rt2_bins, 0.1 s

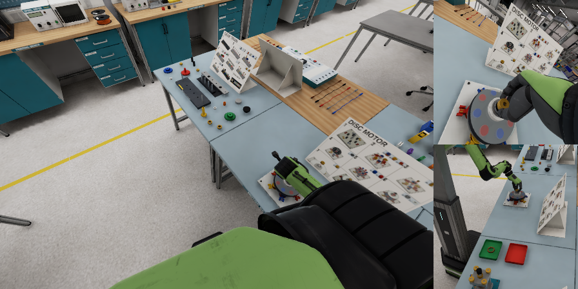R 262 -467 107, 0 -2 -100, -16 -99 2, 19, tips 15 28 124, 24 62 126, 6 62 125, -10 43 56. Base. Head -22 56. Camera 116 -27 840, 52 -21 -83, -38 -93 0

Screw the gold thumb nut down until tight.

0 128 128 128 126 128 114 243 128 128 128 128 128 128 128 128 128 128 128 128 128 128 128 128 128
